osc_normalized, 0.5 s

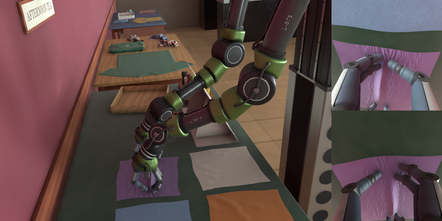R 511 -122 16, -1 0 -100, -100 8 1, 31, tips 0 -20 143, 12 34 146, -12 22 145. L 526 64 14, -1 0 -100, 100 -6 -1, 11, tips 0 11 139, 12 -16 143, -12 -19 144. Base. Camera 513 968 743, -7 -90 -42, -99 11 -7

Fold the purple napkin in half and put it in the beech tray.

[0.001, 0.000, 0.000, 0.000, 0.000, 0.000, 0.39, 0.000, -0.084, 0.026, 0.000, -0.005, 0.013, 0.000, 0.061, 0.015, 0.001, 0.000, -0.001, 0.000, 0.000, 0.000, 0.29, 0.000, 0.136, 0.044, 0.000, -0.119, 0.034, 0.000, -0.133, 0.036, 0.000, 0.000, 0.000]
